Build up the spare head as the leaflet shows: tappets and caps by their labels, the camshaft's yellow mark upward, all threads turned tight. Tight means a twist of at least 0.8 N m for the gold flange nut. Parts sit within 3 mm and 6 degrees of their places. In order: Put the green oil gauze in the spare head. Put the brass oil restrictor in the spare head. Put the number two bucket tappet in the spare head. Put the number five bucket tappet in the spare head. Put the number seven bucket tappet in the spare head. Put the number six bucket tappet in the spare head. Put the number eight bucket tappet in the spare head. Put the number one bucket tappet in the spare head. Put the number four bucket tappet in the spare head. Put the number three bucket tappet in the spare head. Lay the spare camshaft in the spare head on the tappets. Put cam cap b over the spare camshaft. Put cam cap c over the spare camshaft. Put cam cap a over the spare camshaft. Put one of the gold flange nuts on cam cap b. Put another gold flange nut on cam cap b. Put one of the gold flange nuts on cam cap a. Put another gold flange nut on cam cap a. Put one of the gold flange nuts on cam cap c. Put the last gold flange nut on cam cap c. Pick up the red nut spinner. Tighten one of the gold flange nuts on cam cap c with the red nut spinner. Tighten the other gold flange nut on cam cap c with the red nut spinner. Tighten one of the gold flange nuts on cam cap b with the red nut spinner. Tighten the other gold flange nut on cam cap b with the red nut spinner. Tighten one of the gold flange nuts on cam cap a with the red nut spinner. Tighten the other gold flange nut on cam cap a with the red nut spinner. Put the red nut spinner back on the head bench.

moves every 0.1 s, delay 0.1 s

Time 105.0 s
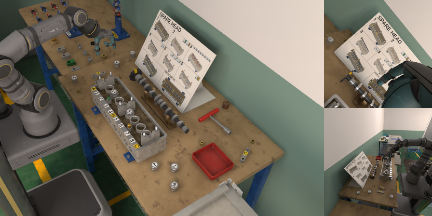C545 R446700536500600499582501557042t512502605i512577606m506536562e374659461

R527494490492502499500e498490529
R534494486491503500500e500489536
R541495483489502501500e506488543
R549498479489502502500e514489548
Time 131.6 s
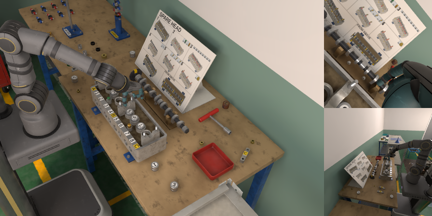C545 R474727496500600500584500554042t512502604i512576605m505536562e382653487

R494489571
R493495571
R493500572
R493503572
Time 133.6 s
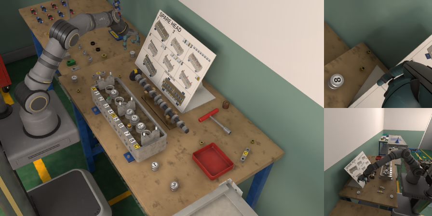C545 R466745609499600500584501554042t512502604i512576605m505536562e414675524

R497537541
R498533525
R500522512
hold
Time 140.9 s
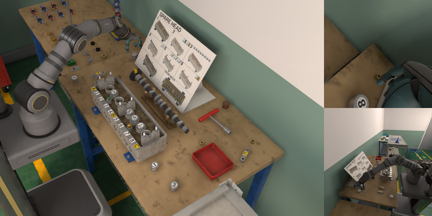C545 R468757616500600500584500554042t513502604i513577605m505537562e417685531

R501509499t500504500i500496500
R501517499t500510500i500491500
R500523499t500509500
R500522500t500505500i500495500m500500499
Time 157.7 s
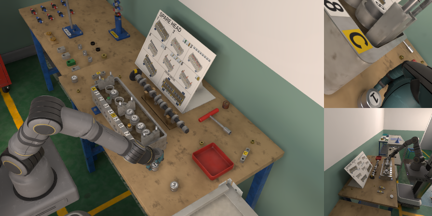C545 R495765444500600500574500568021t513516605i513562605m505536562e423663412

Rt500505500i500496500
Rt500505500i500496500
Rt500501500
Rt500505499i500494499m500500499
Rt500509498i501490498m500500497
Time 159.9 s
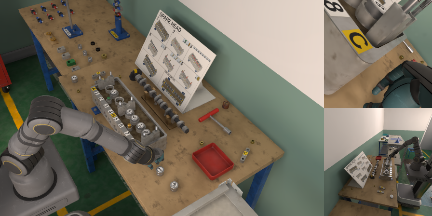C545 R495765444500600500574500567014t513521605i513558605m505536562e423663412

Rt500483500i500516500
hold
hold
hold
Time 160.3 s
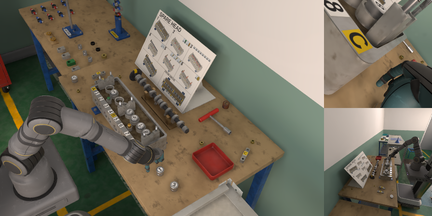C545 R495765444500600500574500567040t513503605i513576606m505536562e423663412

R501498500
R501490500
R501482500
R500476499
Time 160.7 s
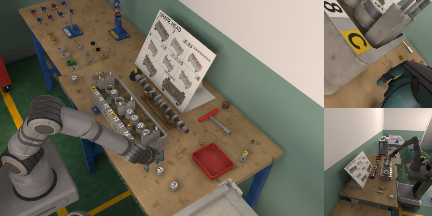C545 R495764444500600500574500567042t513501605i513577606m505536562e423663412

R502474498
R506479493
R509485491
R509492492
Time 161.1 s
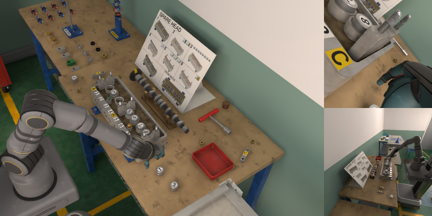C545 R495757443500600500574500567042t513501605i513577606m505536562e419660414

hold
hold
R501500499
hold
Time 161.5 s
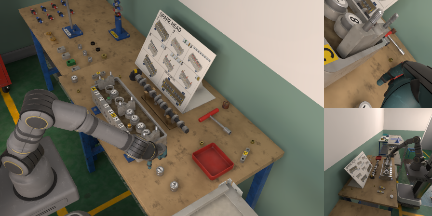C545 R497755441500600500574500567042t513501605i513577606m505536562e419660414

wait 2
R500494500
R501490500
R504494497
R507502493500500499500
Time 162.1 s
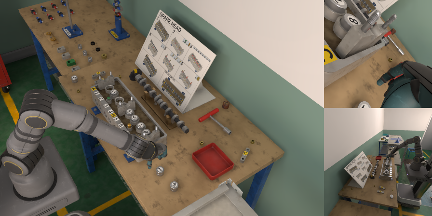C545 R497753441500600500574500568042t513501605i513577606m505536562e418660415

R508510492
R507513493
R505511496
hold
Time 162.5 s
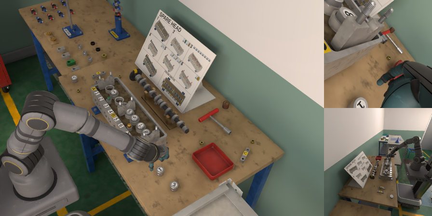C545 R499755439500600500574500568042t513501605i513577606m505536562e420661413

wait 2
R500500500
hold
R500501500t500501500i500498500
R500508500t500506500i500493500
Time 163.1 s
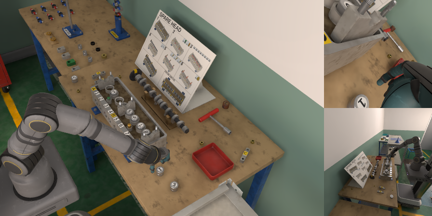C545 R500757438501600500574500568042t513501605i513577606m505536562e421662413

R500517500t500510500i500489500
R500522500t500510500i500489500
R500522500t500509500i500496500
R500516500t500497500i500499500
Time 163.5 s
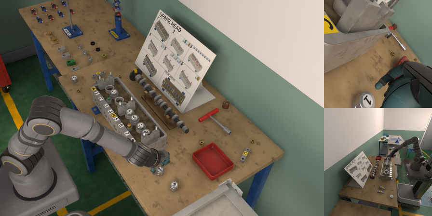C545 R500762438500600500574500568027t513511605i513565606m505536562e424664411

Rt500502499i500494499m500500499
Rt500499500i500498500m500501500
Rt500503500
Rt500502500i500499500m500500501
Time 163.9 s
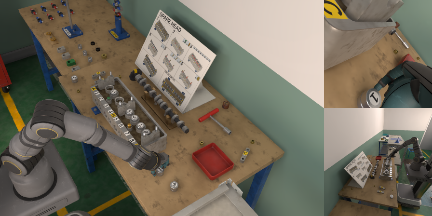C545 R500765438500600500574500568025t513512605i513563605m505537562e426665410

Rt500507499i500494499m500500499
Rt500505500i500498500m500500501
Rt500509500i500496500
Rt500509500i500497500m500500501
Rt500504500i500495500
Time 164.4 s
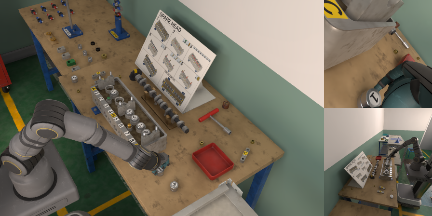C545 R500765438500600500574500568017t513519605i513560605m505537563e426665410

Rt500501500i500498500
Rt500504499i501493499m500500498
Rt500509497i501490497m500500497
hold
Rt500511498i501489498m500500497
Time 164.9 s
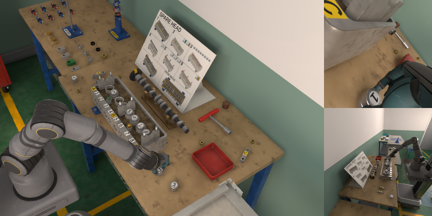C545 R500765438500600500574500568015t513520604i513558605m506537561e426665410

Rt501511498i501490498m500500497
hold
Rm500500497
hold
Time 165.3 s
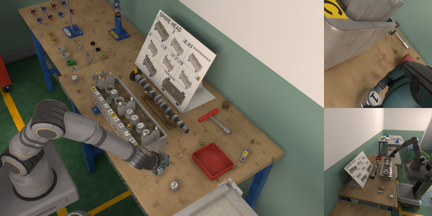C545 R500765438501600500574500568014t513520605i512558605m506537557e426665410

hold
Rt501515496i502486496m500500498
Rt502517495i503484495m500500498
Rt502518495i503483495m500500498
R501498500m500501498
R500491500
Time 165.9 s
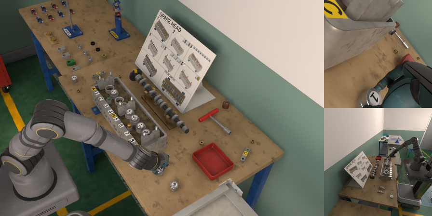C545 R500765438501600500574500568014t513521604i513557605m506537554e426665410

R500481500
R500466501
R499453503
R497442506
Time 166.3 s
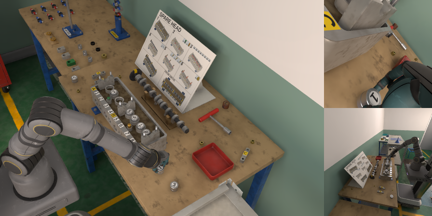C545 R500758438501600500574500568014t513521604i513557605m506538553e421661413

R494435510
R490433515500500501500
R487434520
R483438527
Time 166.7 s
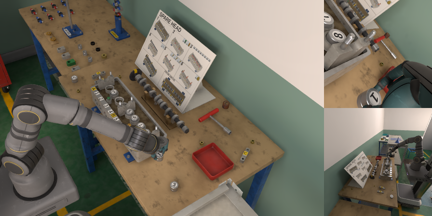C545 R499741441501600500574499568014t513521604i513557605m506538553e412657417

R479442534
R475449541
R472455546
R469464551
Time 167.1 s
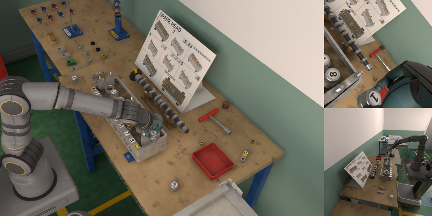C545 R492721452500600500574500567014t513521604i513557605m506538553e398654422

R466472554
R464480558
R463487559
R463493560
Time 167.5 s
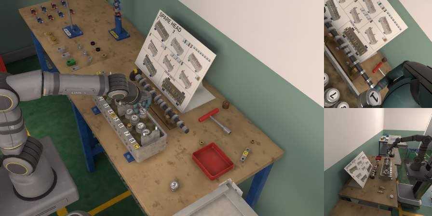C545 R483713467500600500574500567014t513521604i513557605m506538553e392653424

R463498560
R463503560
R463508560
R464512560
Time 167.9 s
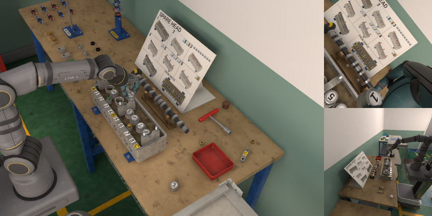C545 R471711486500600499574500567014t513521604i513557605m506538553e389653425

R464516559
R464520558
R465523557
R466527556
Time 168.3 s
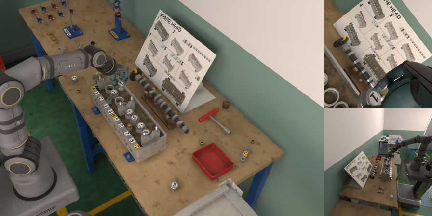C545 R459717508500600499574501568014t513521604i513557605m506538553e396654428

R467532554e542511521
R470537549e539514527
R474541542e533516530
R482540529
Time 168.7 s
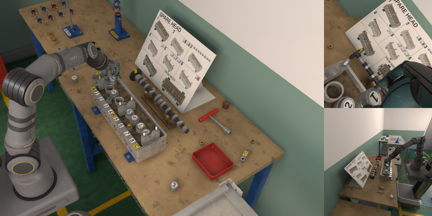C545 R449727524500600499574501568014t513521604i513557605m506538553e409658435

R490535517
R496523507
hold
hold
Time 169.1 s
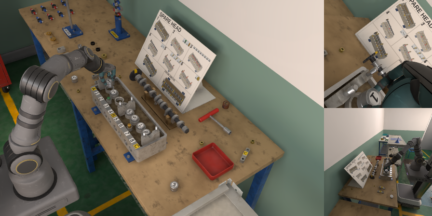C545 R446737530500600500574500568014t513521604i513557605m506538553e413660440

Rt503517495
hold
hold
hold
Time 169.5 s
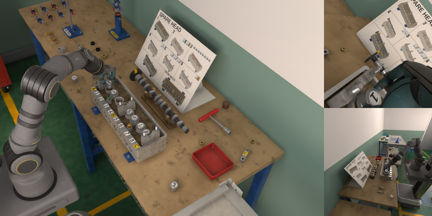C545 R445738531500600500574500568014t514521604i513557605m506538553e413660440

hold
R502499498
hold
hold
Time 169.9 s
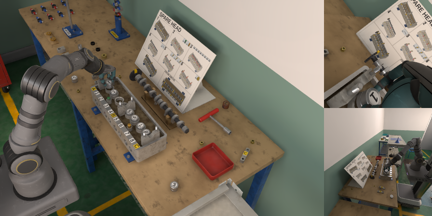C545 R446738530500600500574500568014t515521604i513557605m506538553e413660440

hold
hold
R501502498
R501505498
R501507498
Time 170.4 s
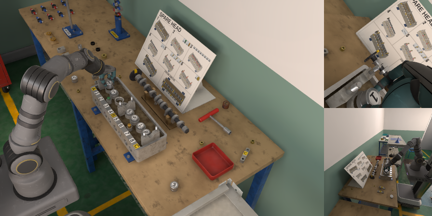C545 R446739530500600500574500568014t515521604i513557605m506538553e413660440

R500508499
R500508499
R501508499
R501506499
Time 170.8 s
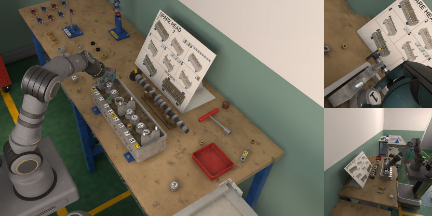C545 R446742530500600500574500568014t515521604i513558605m506538553e413661441

Rt500517496
hold
hold
hold
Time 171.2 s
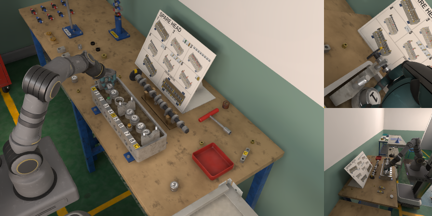C545 R446743530500600500574500568014t515521605i513558605m506538553e414661441

Rt500513497i501487497
Rt500504499i500496499
Rt500499500i500501500
Rt500499500
Rt500498500i501501500
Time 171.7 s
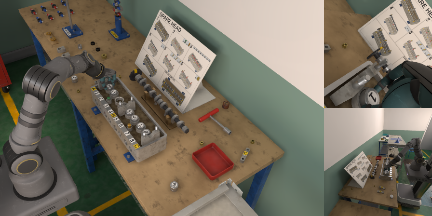C545 R446743530500600500574500568016t515520605i513559606m506538553e414661441

Rt500498500i500502500
Rt500494500i500505500m500500501
Rt499489500i500511500m500499505
Rt499485500i500515500m500498506
Rt499487500m500499506
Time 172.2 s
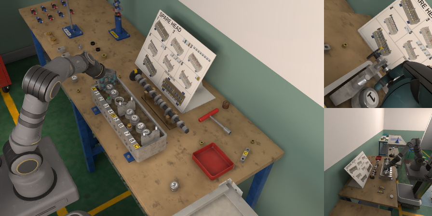C545 R446742530500600500574500568031t514510605i513570606m506537557e414661441

Rm500500505
hold
Rm500500503
hold
R500498500t499500500
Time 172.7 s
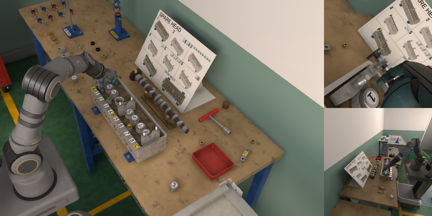C545 R446742530500600500574500568043t513501605i513576606m506536562e414661441

R500491500
R500482500
R499467501500501500500
R496454503500502500500
